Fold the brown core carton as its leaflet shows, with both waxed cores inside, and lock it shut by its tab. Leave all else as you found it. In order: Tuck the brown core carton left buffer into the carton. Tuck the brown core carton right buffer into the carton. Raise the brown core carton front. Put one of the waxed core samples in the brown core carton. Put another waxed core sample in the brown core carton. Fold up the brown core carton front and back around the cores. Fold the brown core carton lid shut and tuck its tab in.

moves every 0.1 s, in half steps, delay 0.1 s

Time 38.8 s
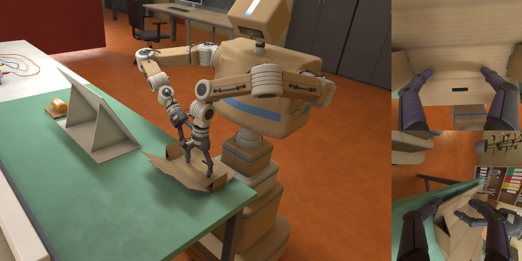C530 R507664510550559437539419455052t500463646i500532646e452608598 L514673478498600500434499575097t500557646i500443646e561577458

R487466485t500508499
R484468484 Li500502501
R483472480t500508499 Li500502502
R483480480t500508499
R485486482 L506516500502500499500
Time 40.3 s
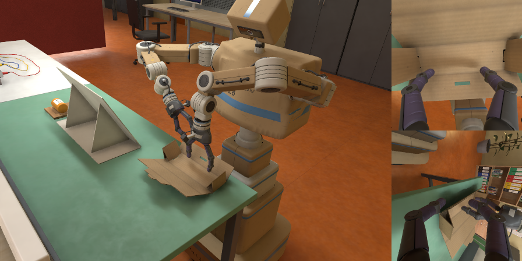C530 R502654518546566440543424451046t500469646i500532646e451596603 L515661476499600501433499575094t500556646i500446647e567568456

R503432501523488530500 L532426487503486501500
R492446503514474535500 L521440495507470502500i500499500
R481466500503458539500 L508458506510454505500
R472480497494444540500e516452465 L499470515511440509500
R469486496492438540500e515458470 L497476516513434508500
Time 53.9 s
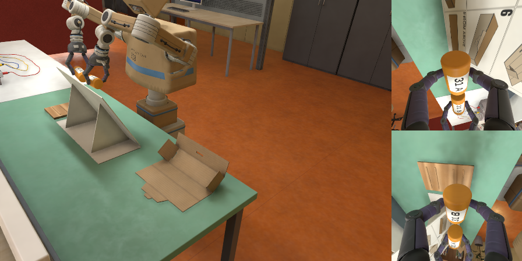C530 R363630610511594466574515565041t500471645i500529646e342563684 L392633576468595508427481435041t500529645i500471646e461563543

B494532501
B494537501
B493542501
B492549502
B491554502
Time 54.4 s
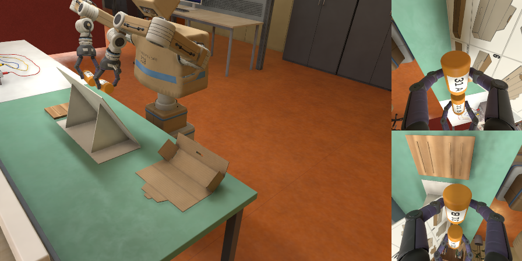C530 R379630597511594466574515566041t500471645i500529646e357563672 L408633563469595508427481434041t500529645i500471646e476563532

B490557502
B489562501
B489564501
B489567502
B488569502
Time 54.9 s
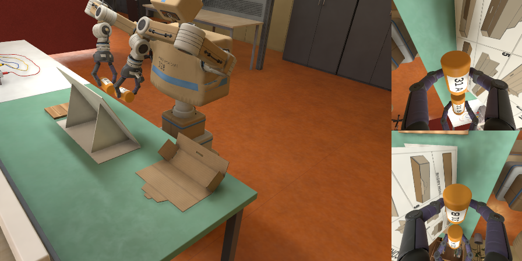C530 R407630576511594466574515566041t500471645i500529646e383563651 L436633542468595508427481434041t500529645i500471646e503563511

R504494499 B488570502
B488571502
B488570502
B488571502
B488570502
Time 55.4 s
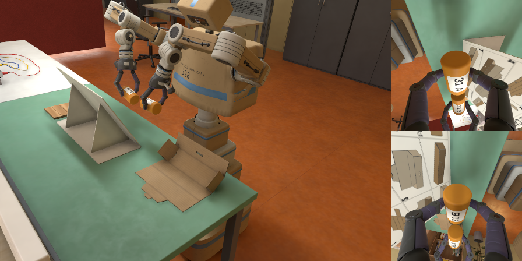C530 R438630551512594467573515567041t500471645i500529646e414563626 L468633517468595508428481433041t500529645i500471646e534563488

B488567502
B489564502
B490560502
B490557502
B491554501
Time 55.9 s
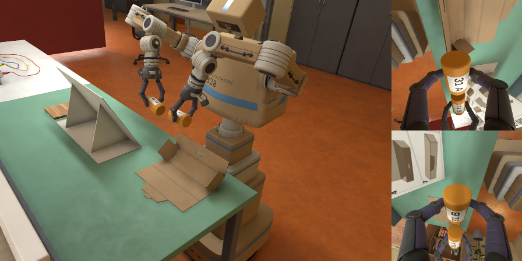C530 R470630526512594467573515567041t500471645i500529646e448563599 L500633493468594508428481433041t500529645i500471646e570563461

B492547501
B492543501
Rt500526491i500461483 B494537501
B495531501
B496525501
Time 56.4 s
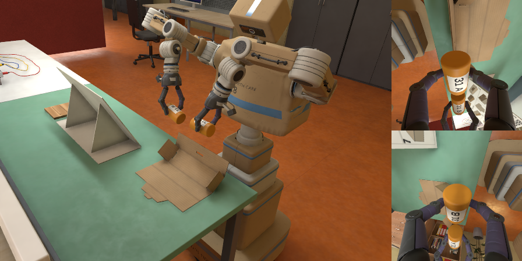C530 R489630512512594467572515568041t500471645i500529646e466563585 L519633479468594508429481433041t500529645i500471646e589563448

B497519500
B498512500
B499505500
hold
hold
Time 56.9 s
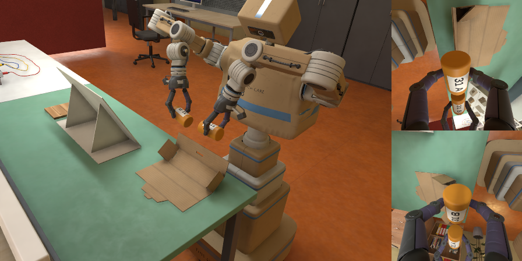C530 R493630508512594467572515568041t500471645i500529646e471563581 L523633475468594508429481433041t500529645i500471646e593563444

hold
hold
R504502486502500499500 L499502490501500497500
R504510469508500497500 L492510477502500493500
R506522441513500496500 L486524458504498488500
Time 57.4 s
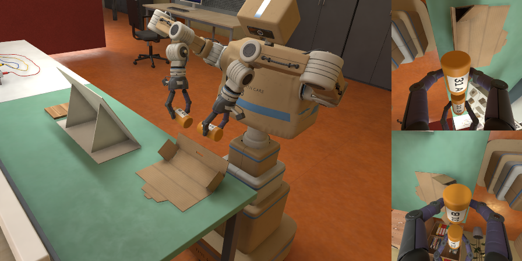C530 R493631507512594468572513568041t500471645i500529646e471563580 L522634474470595508428483432041t500529645i500471646e593563444

R507532420515500495500 L479532444505498484500
R506540410516498492500 L480540439504498482500
R501542415515498493500 L486544446503498484500
R504552442508500497500 L489554466501498491500
R506564466503500501500 L489564487501498496500
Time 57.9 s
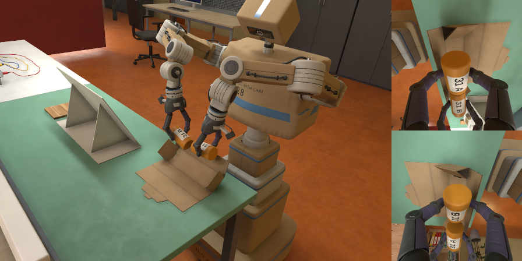C530 R494645484519597484572497570041t500471645i500529646e485570550 L517648459485598513428498431041t500529645i500471646e583571447

R508564487 L495564504
R512560498 L500562513
R515548508 L508550516
R516534511 L512536517
R515524514 L513528515
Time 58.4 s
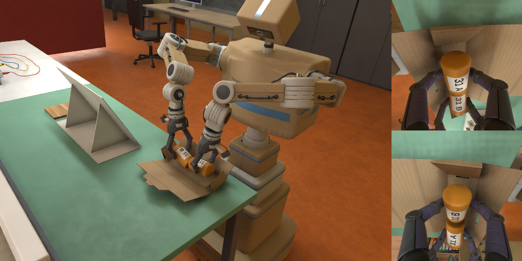C530 R497661482518597484572498570041t500471645i500529646e484580546 L517664461486598513428499430041t500529645i500471646e581581445

R513518513 L511522513
R510512509499500498500 L510512509
R506508506 L506502506
L505498503
L503498501
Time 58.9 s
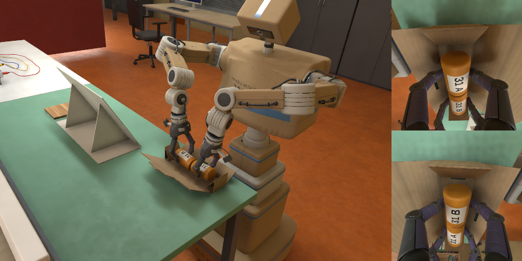C530 R499664484519597484572498569041t500471645i500529646e483582547 L519668463485598513428498430041t500529645i500471646e582583444

hold
hold
R501494502500500500500
hold
hold
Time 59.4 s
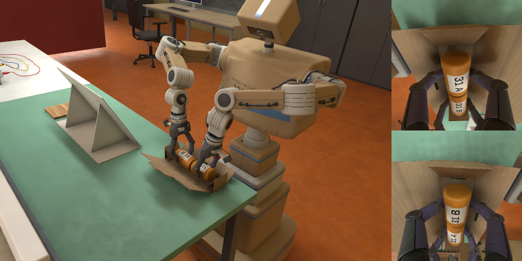C530 R499664484519597483572498569041t500471645i500529646e482582547 L519669463486598513428498430041t500529645i500471646e582584444

hold
R501494502500500500500
hold
R501496504
hold
hold
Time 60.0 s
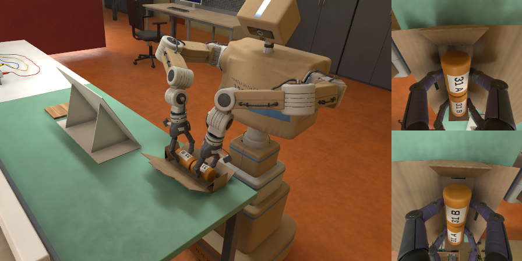C530 R499664484520597483572497569041t500471645i500529646e482582548 L519669463485598513428498430041t500529645i500471646e582584444

hold
R501498502t500515496i500477492 Lt500485496i500523493
Rt500501500i500498500 Lt500499500i500502500
Rt500498500i500502500 Lt500502500i500498500
Rt500496500i500503500 Lt500504500i500497500
Rt500494500i500506500 Lt500506500i500494500
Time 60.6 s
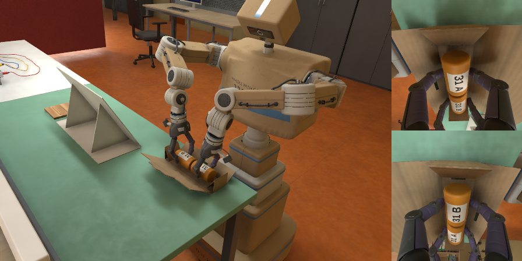C530 R499664484519597484572497569047t500468646i500532646e482582547 L519669463486598513428498430048t500532646i500468647e582584444

Rt500494500i500506500 L503498503t500507500i500494500
Ri500504500 Lt500504500i500496500
Rt500499500
R501496504 L502494499
R502494506 L504488499
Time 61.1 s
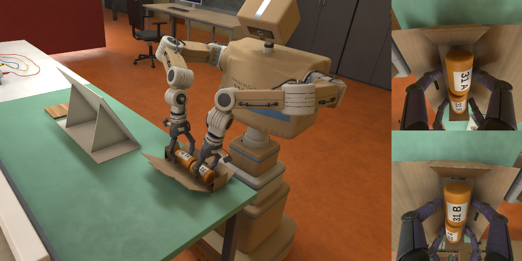C530 R499664484519597484572497569058t500463646i500537646e483582547 L519669463486598513428498430058t500538646i500463647e582584444

R500480506499500498500 L508474497503500503500
R497454509496500495500 L509454495506500506500
R495444510494500494500 L511444494509500508500
R494452508494500494500 L509452497508500506500
R496466506494500496500 L506466498
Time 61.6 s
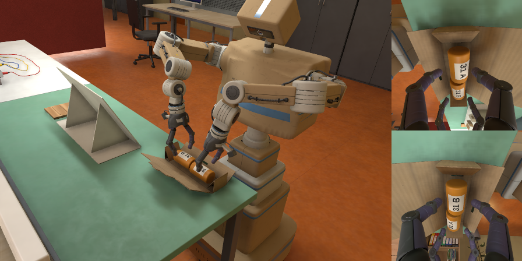C530 R497654486523595480572497570057t500463646i500537646e479577553 L521658462480596518428498430058t500538646i500463647e589579440

L503484501503500501500
R501496504
L503498501
hold
R496494508497500497500t500489500i500511500 L508494497501500502500t500511501i500489500
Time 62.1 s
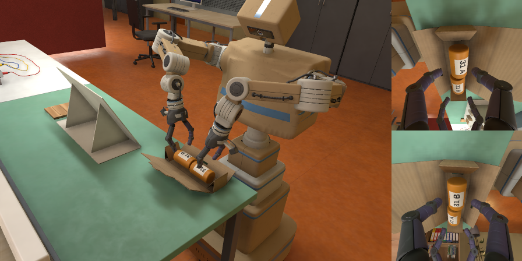C530 R497652486524595479572497570057t500463646i500537646e478577554 L521656461480596519428499430058t500538646i500463647e589578439

R487490517494500494500t500478500i500523500 L515490489506500506500t500521500i500477500
R473484532487500485500t500467500i500533500 L528484471515500514500t500532500i500467500
R458478550475500477500t500476501i500527500 L545478453524500521500t500524500i500473499
R449484561470500472500i500516499 L557484445530502528500t500513500
R450504563468500468500t500494499 L557500443534502531500t500506499
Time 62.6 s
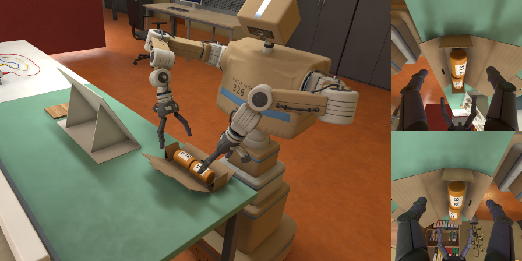C530 R488649496538585463572498570126t500428647i500573647e464582576 L530652452465587534428498430126t500572647i500428647e611584428

R457526554468500468500t500496499 L550524449531500530500t500504499
R472550537475500477500t500498499 L533546466525500523500t500502499
R489564518484500484500 L516562486518500515500
R504568501490500491500 L503570503509500508500
R517560488 L493562517503498503500
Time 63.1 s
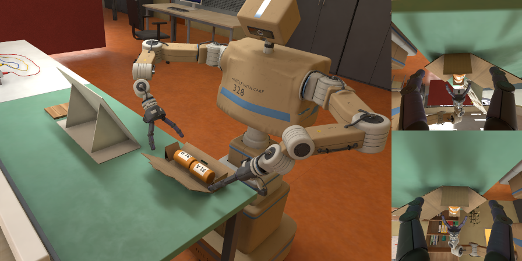C530 R481663504554567449571497571126t500426646i500574647e459600593 L537665445450571550428499430126t500575646i500427646e627600424

R525542479497500499500e503524472 L482544527501498502500e475524502
R524520477 L477522527501500502500
R517508482 L482506521
R511502490 L490498514t500499501
R507498496
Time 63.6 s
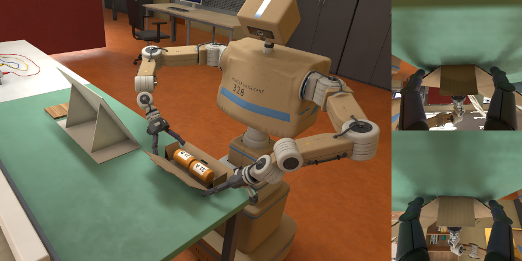C530 R486670499554566448571497571126t500425646i500574646e460603589 L532672450449570551429499430126t500575645i500426646e623604425

Rt500501501
L499496504t500498501
Li500501501
R504492499500500500500t500512500i500489500 L497492505t500488501i500512501
R506486498t500513500i500487500 L496486508t500487501i500513501
R508480497t500507501i500496501 L495480510t500495501i500507501
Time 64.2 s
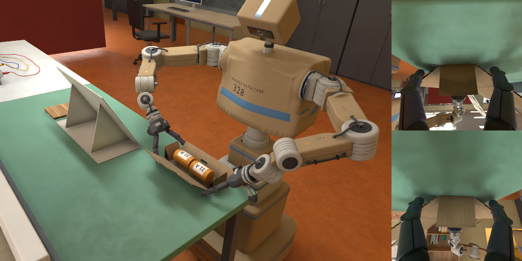C530 R486670498554566448571497570126t500427646i500572647e460604588 L532672450449570550429499430126t500573646i500427646e623604425

R509478495t500502503i500491504 L493478511t500496503i500509504
R509480495t500511505i500476506 L493480511t500487504i500523505
R511486494t500522505i500461504 L494484508t500476504i500538504
Rt500523504i500471502 L494492506i500536502
R508498497t500523499i500480497 L497496505t500482498i500529496
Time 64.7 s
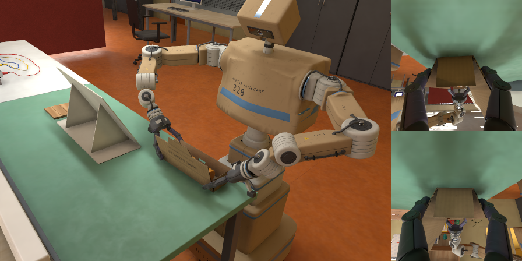C530 R487666497554566447572497570088t500442650i500546652e460602588 L531668452450570551428499430088t500554650i500449651e622602425

Rt500517497i500484496 L499498504t500484497
R502500499t500521495i500475491 L499500503t500476494i500531487
R503500501t500537488i500463484 L501500502t500465489i500534486
Rt500535489 Lt500466491i500535487
Rt500533491i500461486 Lt500469492i500537488
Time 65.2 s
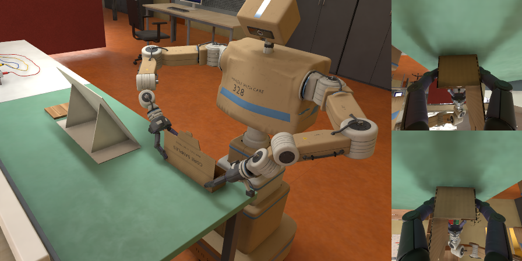C530 R488667496554566448571497570067t500457647i500541648e460602587 L530669453449570551428499430067t500543647i500459648e621603425

Rt500528493 Lt500473494i500540488
Ri500457487 Lt500474494
R501496502
hold
R501496502
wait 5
Rt500521496i500467492 L504498499
Rt500507499i500488499 L504500499
R499496504t500499500i500501500 L504502499
R497494509t500497500i500503500 L503502497
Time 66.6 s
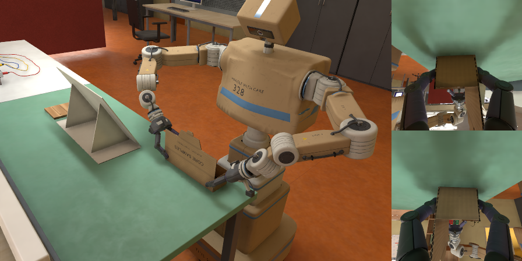C530 R488667496554566448571497570068t500458646i500543647e460602586 L530669453449570551428499430067t500542646i500458647e621603425

R484484522t500496500i500505500
R472474535t500482499i500517499
R466464543t500479499i500519499
R468456542t500484500
R480456528t500492500
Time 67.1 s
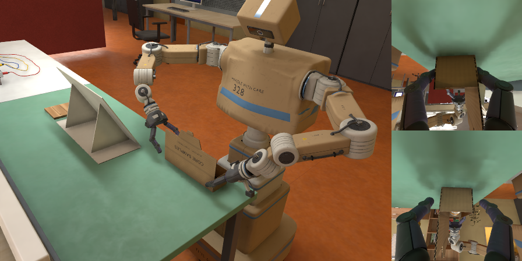C530 R482662503554566448571497570101t500441646i500558647e459599594 L530669453449570551428499430067t500541646i500457647e621603425

R490458514
R497474503t500499500
R500490500t500501500
hold
hold
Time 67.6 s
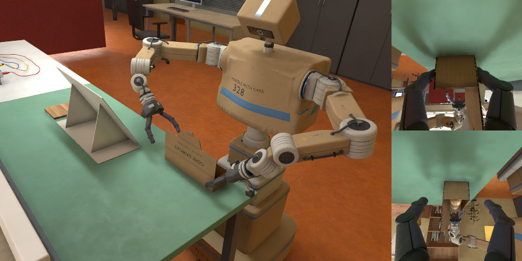C530 R478654507554566448571497570114t500434646i500565647e459595598 L530669453449570551428499430067t500541646i500457647e621603425

R510480499492500509500t500506500i500494500
R517462494483500518500t500512500i500488500
R525442492473500528500t500511500i500488500 L506502498
R531428485467498534500t500508500i500488500
R539424470465498535500t500504500i500488500
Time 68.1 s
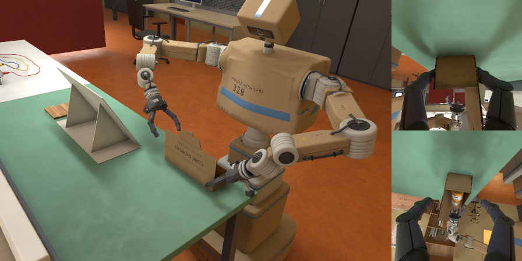C530 R482647506546565440570515570094t500444646i500555647e459594603 L530669453449570551428499430067t500541646i500457647e621603425

R542426450468500532500t500504500i500488500e499476485
R547436433475500525500t500506500i500488500e500474449
R555446420480500522500t500508500i500488500e502472423
R557460418484500516500t500509500i500488500
R555472420487500513500t500508500i500488500
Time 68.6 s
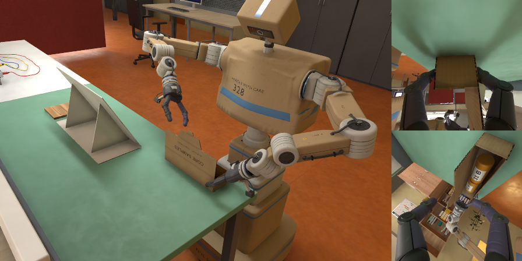C530 R496627489529557423560553561064t500455646i500536647e461585591 L530669453449569551428499430067t500541646i500457647e621603425

R547488427491500510500t500508500i500488500
R533502442t500511500i500488500
R515506463496502501500t500512500i500489500
R501506478t500512500i500495500
R497502492t500513500i500495500
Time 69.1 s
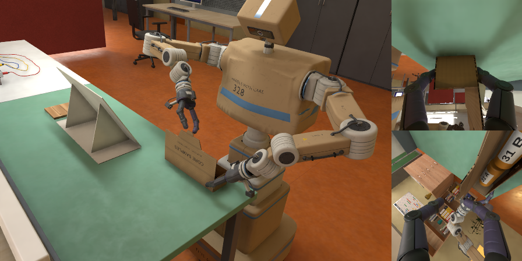C530 R505626473525553419557559557031t500471646i500519647e464586576 L530669453449569551428499430067t500541646i500457647e621603425

R500500500500500500500t500507500i500498500
Rt500506498i500487496
Rt500504500i500499500
Rt500508498i500491497
Rt500501500i500502501
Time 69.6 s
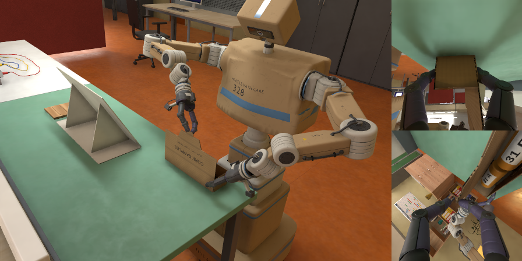C530 R504626473525553419557559557012t500482645i500511645e464586576 L530669453449569551428499430067t500541646i500457647e621603425

Rt500500501i500504501
Ri500506502
hold
hold
R503504501497500503500
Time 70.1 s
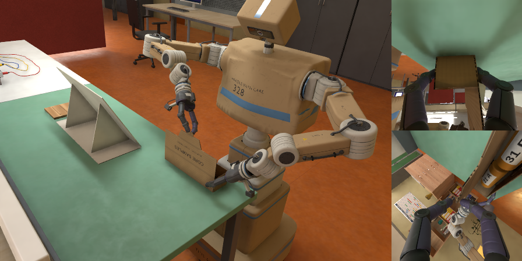C530 R504626473525553419557559557014t500484646i500515647e464586576 L530669453449569551428499430067t500541646i500457647e621603425

R503512501496500506500
R503514501489500512500
R500514500481500519500
R501510502477500525500
R501506504473500528500
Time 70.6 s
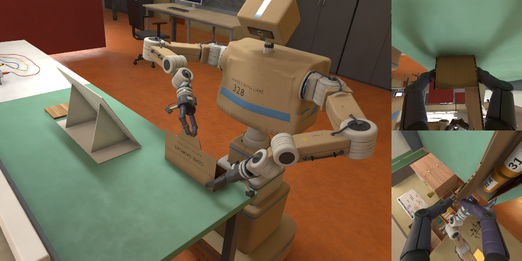C530 R504629473521548415551569552014t500484646i500515647e463591576 L530669453449569551428499430067t500541646i500457647e621603425

R506502504473498528500e492548515
R508502506472498529500
R506502506471500527500t500501499
R507502508472500529500
R506504506470500529500e512582511
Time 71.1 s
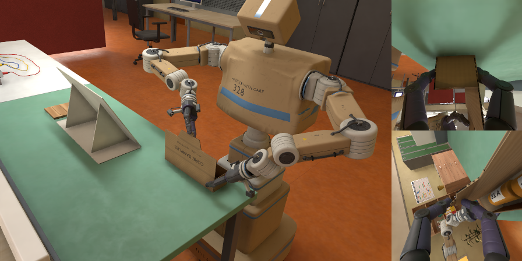C530 R506631475511527404527592529017t500482647i500516647e462609581 L530669453449569551428499430067t500541646i500457647e621603425

R506506504470500529500t500502499e519586506
R504506505470502529500t500503499i500498499
R504508505470502529500
R504512505471502527500t500504499
R504516507476502523500
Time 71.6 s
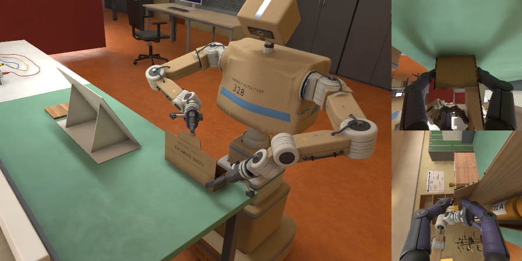C530 R508634477507504400502600504016t500482647i500515646e468630583 L530669453449569551428499430067t500541646i500457647e621603425

R509506514491500510500
R514492516508498491500t500505498i500501501
R512474511523496473500t500506498i500501501
R509460503534496463500
R504458499538496462500t500502499i500501500
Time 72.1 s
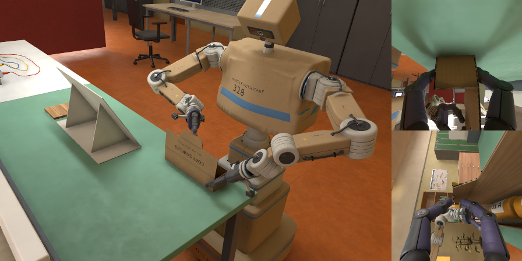C530 R510633479508505400505600506013t500485646i500515646e467628584 L530669453449569551428499430067t500541646i500457647e621603425

R498464501536498463500t500498501
R492470501540500461500t500497501
R489474493547502457500t500497501
R485480488555506456500
R485482488557508456500
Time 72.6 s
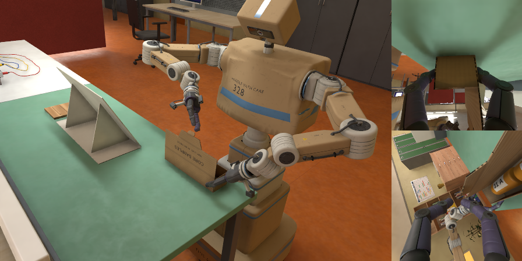C530 R508624477517536408540583540014t500485646i500516646e462591580 L530669453449570551428499430067t500541646i500457647e621603425

R488486489556506454500
R488490489556504454500e526458459
R490494489556502454500e531468447
R492500488554502454500e535482435
R492502488552502453500e542492425
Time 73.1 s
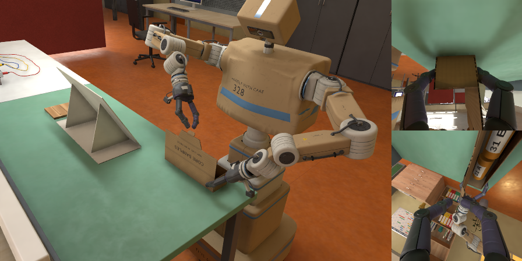C530 R503622472535567435567530568015t500484646i500516646e469575570 L530669453449570551428499430067t500541646i500457647e621603425

R493502492545500453500e549500420
R494504496542500454500
R496506495533502461500
R497502497523502473500
R500498500512500485500
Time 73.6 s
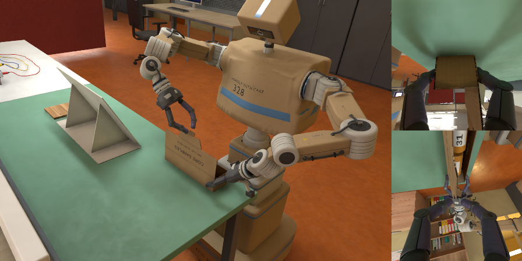C530 R501625469566567466567468567015t500484646i500516646e485576547 L530669453449569551428499430067t500541646i500457647e621603425

hold
hold
hold
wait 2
R500500506
hold
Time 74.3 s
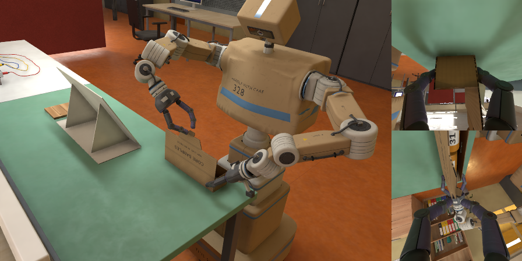C530 R500625469568566468566463566015t500484646i500516646e486576546 L530669453449569551428499430067t500541646i500457647e621603425

R502498506
hold
hold
R503502503506500494500i500499500
R506506504511500488500t500507497i500490496
